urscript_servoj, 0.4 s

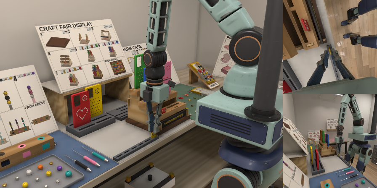R joints -16 37 -6 136 23 7 79, 352 55 57, 1 -1 -100, -100 0 -1, 14. Torso joints 440. Base. Camera -320 854 575, 64 -69 -34, -73 -68 0
servoj([-0.2834, 0.6508, -0.1068, 2.3651, 0.3953, 0.1275, 1.3728])
rq_move(229)
set_torso([0.440])
set_base([0.000, 0.000, 0.0000])

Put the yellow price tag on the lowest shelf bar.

servoj([-0.2543, 0.7018, -0.0750, 2.3528, 0.4022, 0.0843, 1.3628])
